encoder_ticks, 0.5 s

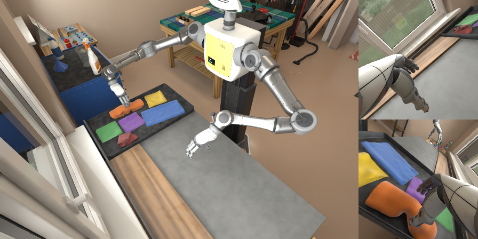R joints 45 54 -37 71 103 -83 -79, 651 -388 96, 0 0 -100, -4 100 0, 77, tips 11 4 134, 25 97 136, 7 98 135, -11 98 131. L joints 15 71 -42 134 17 -57 65, 538 306 152, 17 -3 -98, -97 16 -17, 98, tips 9 6 134, 25 -109 135, 7 -108 135, -11 -109 131. Torso joints 764. Base. Camera 952 810 1061, -37 -59 -72, -80 59 -7
2556,2668,1632,2855,3217,1104,1153,77,11,4,134,25,97,136,7,98,135,-11,98,131,2220,2859,1566,3572,2238,1397,2786,98,9,6,134,25,-109,135,7,-108,135,-11,-109,131,764,0,0,2048

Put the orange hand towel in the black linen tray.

2532,2741,1650,2988,3253,1126,1255,77,11,4,134,24,97,136,7,98,135,-11,98,132,2220,2859,1566,3571,2237,1397,2786,99,10,6,134,25,-109,136,7,-108,135,-11,-110,131,764,0,0,2048
